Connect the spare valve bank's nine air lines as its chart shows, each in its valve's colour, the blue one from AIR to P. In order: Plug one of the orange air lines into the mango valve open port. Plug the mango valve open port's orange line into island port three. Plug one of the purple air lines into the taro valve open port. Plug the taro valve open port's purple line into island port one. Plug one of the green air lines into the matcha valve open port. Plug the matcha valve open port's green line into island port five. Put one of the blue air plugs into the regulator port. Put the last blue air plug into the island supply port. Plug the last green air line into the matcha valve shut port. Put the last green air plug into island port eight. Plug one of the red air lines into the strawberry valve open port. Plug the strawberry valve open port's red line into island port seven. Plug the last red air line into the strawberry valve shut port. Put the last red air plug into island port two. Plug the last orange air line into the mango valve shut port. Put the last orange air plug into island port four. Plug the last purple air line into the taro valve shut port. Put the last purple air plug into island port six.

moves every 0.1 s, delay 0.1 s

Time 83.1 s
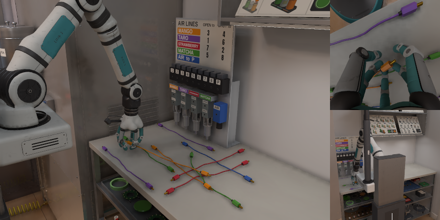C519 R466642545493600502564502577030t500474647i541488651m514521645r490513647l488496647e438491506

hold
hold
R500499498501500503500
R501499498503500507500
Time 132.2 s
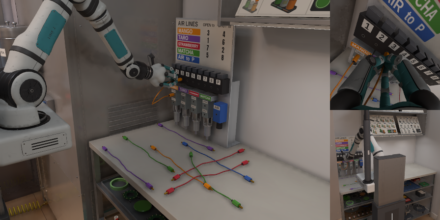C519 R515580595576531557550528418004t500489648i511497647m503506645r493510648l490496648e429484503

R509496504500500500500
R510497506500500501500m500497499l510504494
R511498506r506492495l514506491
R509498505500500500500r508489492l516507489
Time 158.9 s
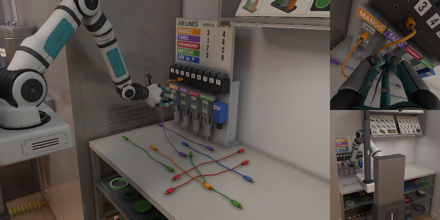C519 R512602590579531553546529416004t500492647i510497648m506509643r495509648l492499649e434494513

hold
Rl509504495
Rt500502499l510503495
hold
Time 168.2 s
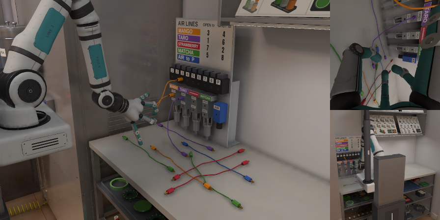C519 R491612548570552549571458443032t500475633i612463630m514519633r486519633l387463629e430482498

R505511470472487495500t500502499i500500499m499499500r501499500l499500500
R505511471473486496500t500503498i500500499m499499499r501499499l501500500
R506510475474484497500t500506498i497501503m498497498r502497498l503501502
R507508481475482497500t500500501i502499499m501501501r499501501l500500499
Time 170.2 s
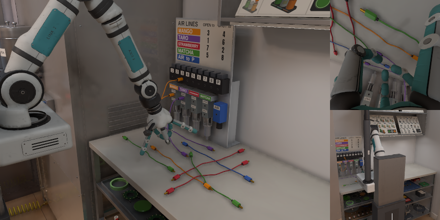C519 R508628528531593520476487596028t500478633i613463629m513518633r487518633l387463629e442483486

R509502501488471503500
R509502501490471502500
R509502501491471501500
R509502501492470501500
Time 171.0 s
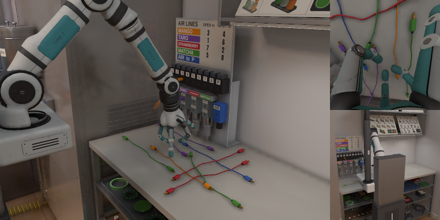C519 R516630529511599509409507541028t500478633i613463629m513518633r487518633l387463629e451490490

R509502501494470503500
R509503501494470503500
R508502502496473503500
R506502502497477503500
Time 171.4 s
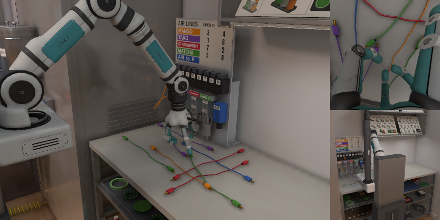C519 R520632530503600503400504496028t500478633i613463629m513518633r487518633l387463629e455495492

R505501500497482502500
R504500500498487502500
R502499500499493501500
hold
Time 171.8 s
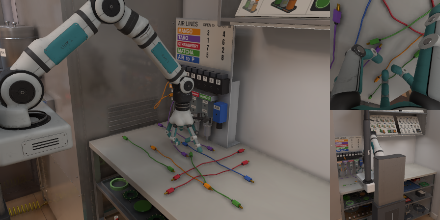C519 R522632531499600500404499472028t500478633i613463629m513518633r487518633l387463629e458499494

R499499499
hold
R499500500t500498500m501501500r499501500
R499506506500499500500
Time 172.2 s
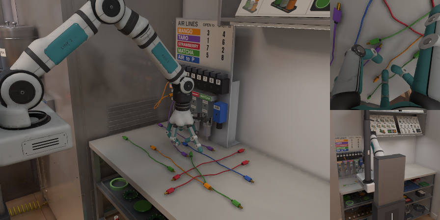C519 R522633531500600500404500471029t500478633i613463629m513518633r487518633l387463629e458499494

R498513513m501501500r499501500
R497517517500499500500r499501500
R497517517501499500500
R496516516501499500500
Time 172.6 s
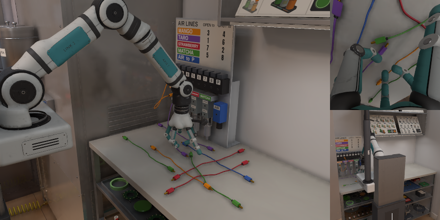C519 R521639537499600500405499470032t500476633i613463629m514519633r486519633l387463629e460503498

R497515515500499500500
R498514509500499500500
R499513502
R499513499
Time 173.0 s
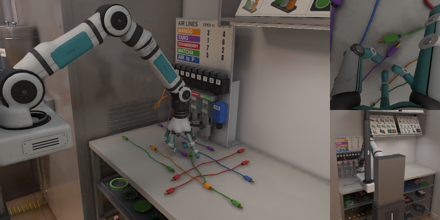C519 R520646543499600500405499468032t500476633i613463629m514519633r486519633l387463629e462510503

R500512498
R503506495
R505501491
R506499489
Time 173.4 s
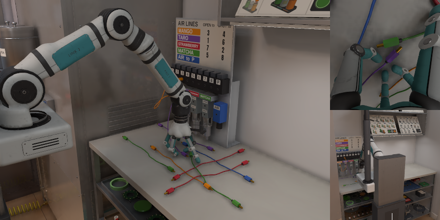C519 R521650541499600500405499469032t500476633i613463629m514519633r486519633l387463629e463513503

R506499489
R506499490
R506499490
R503500493
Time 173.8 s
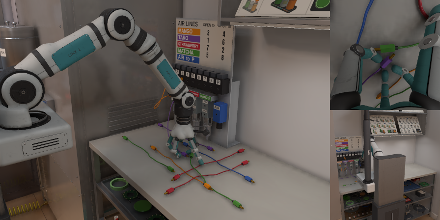C519 R523650537499600500405499469032t500476633i613463629m514519633r486519633l387463629e464513501

R501500497
hold
Rl501500501
hold
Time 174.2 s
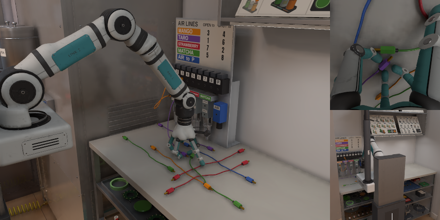C519 R524650536499600500405499468032t500476633i613463629m514519633r486519633l387463628e465513500

hold
hold
hold
Rt500503500m498497500r502497500
Rt500505500m497496500r503496500
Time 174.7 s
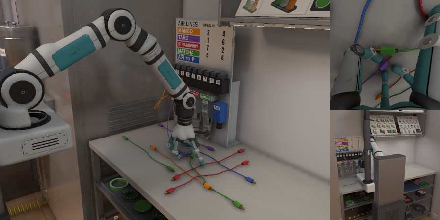C519 R524650536499600500405499468032t500476633i613463629m514519633r486519633l387463629e465513500

Rt500505500m497496500r503496500
Rt500505500m497496500r503496500
Rt500505500m497496500r503496500
Rt500505500m497496500r503496500
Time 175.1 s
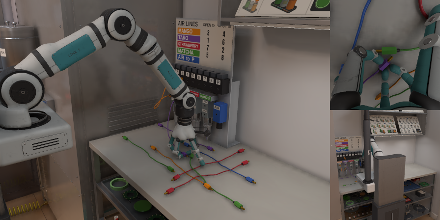C519 R524650536499600500405499468021t500482633i613463629m511515633r489515633l387463629e465513500

Rt500500499m497495500r500499500
R499500499t500499499m497495499r500500499
Rt500501499m499499499r501498498
Rt500509495i499501501m497496495r505493495l502501502
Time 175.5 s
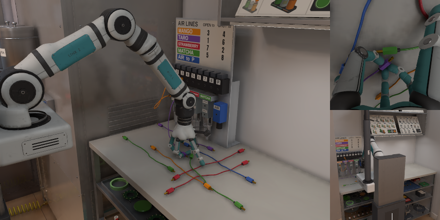C519 R524650536499600500405499468016t500483633i613463629m508510633r490514634l387463629e465513500

Rt500516489i496501503m493491490r509488490l505501504
Rt500520483i494502506m490486485r511484486l506502505
R500499499t500517486i494502505m491486487r508486488l506502505
R500495499i494502505l506502505
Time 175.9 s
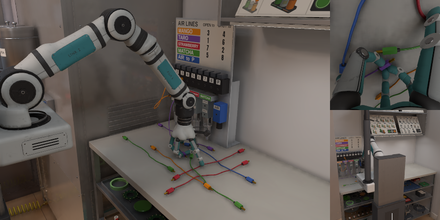C519 R524650536499600500405499468011t500486631i609464632m506511632r493512632l391465632e465513500

R498491497500502500500t500514489i494502505m493487488r507487489l506502505
R493488492500508500500t500513490i494502505m494487489r507488490l506502505
R490486488500514500500i494502504l506502504
R489486487500516500500t500514489i494502504r507487489l507502504
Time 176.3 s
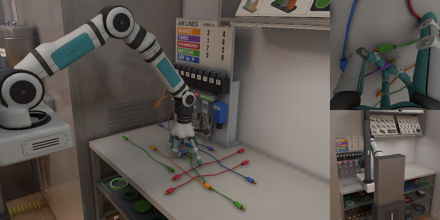C519 R522646534499600500403499476011t500487631i603467638m505512632r493512632l398467638e463508498

R491489489500513500500t500515488m492485487r508486488
R495494494500507500500t500517485i495502503m491484485r509485486l506502503
Rt500515488m493486487r508486488l506502503
Rt500513490i496501502m494487489r507488490l506502503
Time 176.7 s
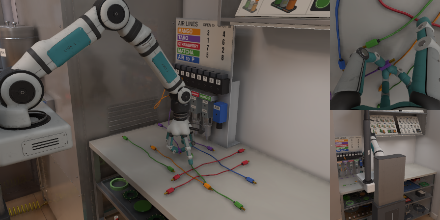C519 R519643531499600500400499492011t500487631i597468641m505511633r493512632l405469642e461504496

Ri497501501l505501502
Ri497501501l503501501
Ri497501501
Ri497501501
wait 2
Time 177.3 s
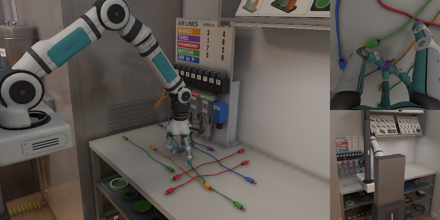C519 R519643531499600500400499492011t500487631i589471645m505511633r493512632l412471645e461504496

Ri495502501l505502501
Ri483506506l519506506
Ri481506506l519506506
Ri481506505l519506504
Ri483505503l519506503
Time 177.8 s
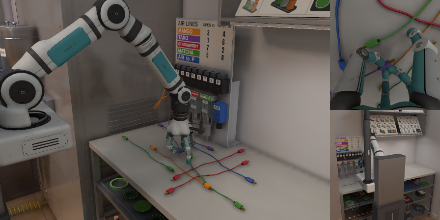C519 R519643531499600500400499492011t500487631i576476649m505511633r493512632l426476650e461504496

Ri486504501l519506501
Ri490503500l519506500
Ri493503499l518506499
Rt500509492i494502499l516505499
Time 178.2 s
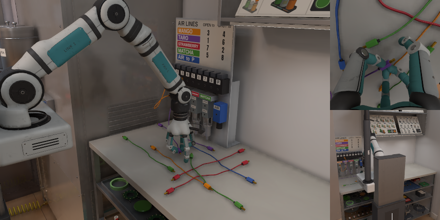C519 R519643531499600500400499492009t500490630i558481652m505512633r493513633l449483652e461504496

Rt500508494i494502498l514505499
hold
hold
Ri494502498r495506499l515505496
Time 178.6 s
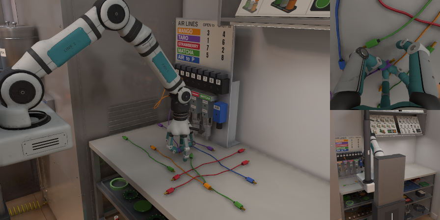C519 R519643531499600500400499492009t500490629i550484650m506512633r493513633l466489651e461504496

Ri494502498r493507501l511503499
Ri494502497r489512508l510503499
Rr495506506l510503498
Rr498503504l511503497
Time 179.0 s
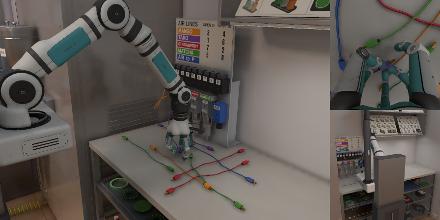C519 R519643531499600500400499492015t500491629i544486647m505512633r487519635l478493649e461504496

Rr500501502
Rr500500502l507502498
hold
hold
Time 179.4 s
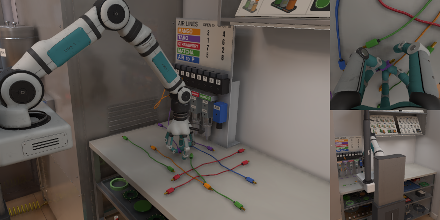C519 R519643531499600500400499492018t500491629i542486646m505512633r484523640l485495648e461504496

Rr504493501l506502497
Rl509503495
Rr504493501l512504493
Rr505493500l513505492
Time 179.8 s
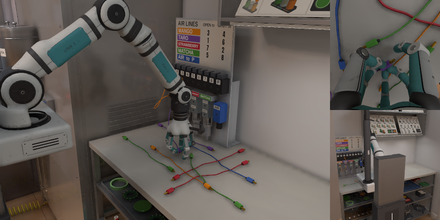C519 R519643531499600500400499492014t500491629i542486646m505512633r487519642l485495648e461504496

Rr505493500l515505491
Rr505493500l516506490
hold
hold
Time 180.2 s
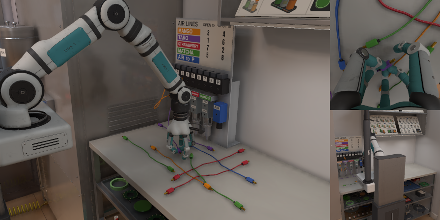C519 R519643531499600500400499492010t500491629i542486646m506513633r491513644l487496647e461504496

hold
Rt500488512m505506499r499499502l504501499
Rt500487513m510509506r499497502l505501498
Rt500485513m512511508l507501497
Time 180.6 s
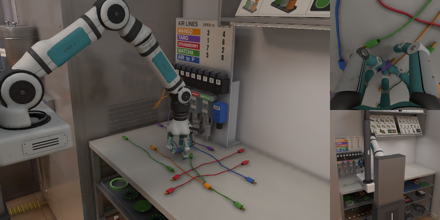C519 R519643531499600500400499492014t500486635i542486646m508514633r491513646l487496647e461504496

Rt500487510m509509507r499500502l502500499
Rm500500504r500501501l499500500
Rt500498503m496495502r500502500l498500501
Rt500502500r500501499l498500501
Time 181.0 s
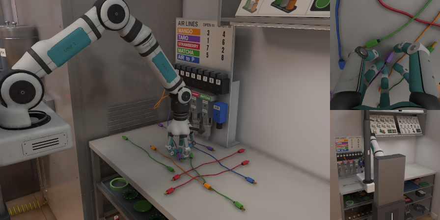C519 R519643531499600500400499492033t500471648i542486646m516523642r490512648l491496646e461504496

Rm498497502l498500501
Rm499499503
Rt500501499m500500503
Rm501501503
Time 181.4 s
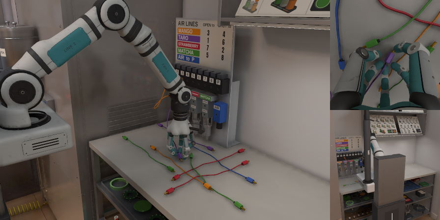C519 R519643531499600500400499492029t500473647i542486646m514519645r490513647l489496647e461504496

hold
hold
R500499500497500499500
R499499500493500497500
R499499500489500495500
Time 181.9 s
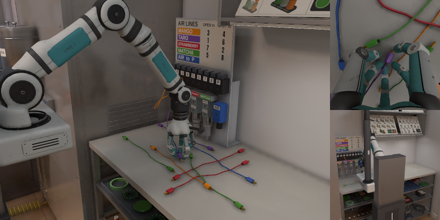C519 R520643531500600497400500492029t500474646i542486646m515520647r490513647l489496647e461504497

R499498500486500494500
R499498501485500494500
R499499501485500494500
R499499501485500493500
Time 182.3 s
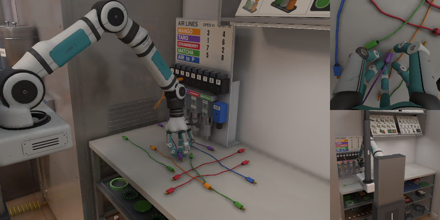C519 R519642531510596474401508491029t500474646i542486646m515520647r490513647l489496647e458508505

R499500500484500493500
R499500500484500493500
R499500501485500493500
R499499501486500494500
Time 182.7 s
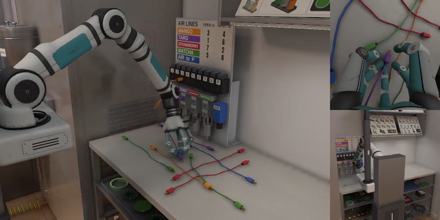C519 R519642531518587455402515489029t500474646i542486646m515520647r490513647l489496647e456512511

R499499500488500495500
R499500499491500496500
R499500499493499497500
hold
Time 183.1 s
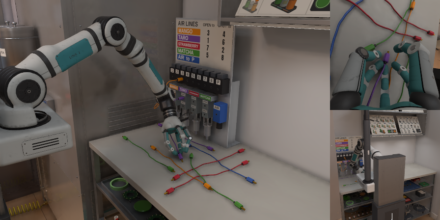C519 R519642531525576440403520485029t500474646i542486646m515520647r490513647l489496647e455520518

hold
R500499499
hold
hold
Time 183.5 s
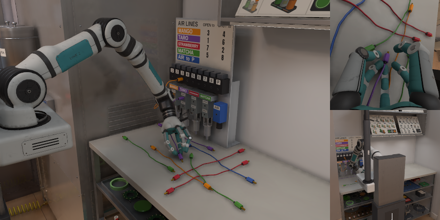C519 R519642531525576440403520485029t500474646i542486646m515520647r490513647l489496647e455520518

Rt500508501i491503500m495494500
Rt500512500i492502502m495493500
Ri492502502m495493500
Ri492502502m495493500
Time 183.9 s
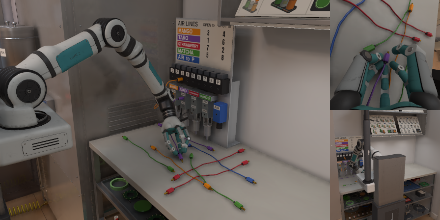C519 R519642531525576440403520485019t500483647i536488648m511515647r490513647l489496647e455520518

Ri492503501m495493499
Ri492503501m496494499
Ri492503501
Ri492503501
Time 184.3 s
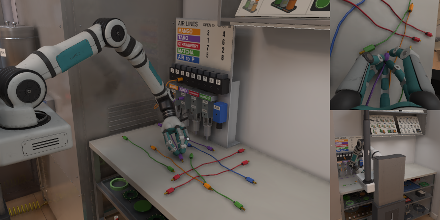C519 R519642531525576440403520485011t500486646i527491649m506508647r490513647l488496647e455520518

Ri491503499m499498499
Ri489504497m499498499
Ri488504496m498498499
Ri488504496
